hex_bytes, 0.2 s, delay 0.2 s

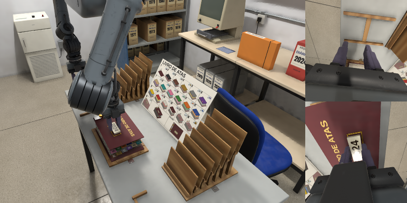R -172 661 769, 0 100 0, -88 0 -48, 29. L -397 610 1071, 7 99 -13, 88 0 48, 41. Base. Camera 773, 0 57 82, 100 0 0

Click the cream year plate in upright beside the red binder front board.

809804818800800800FFF8008008008008008008FA800800800
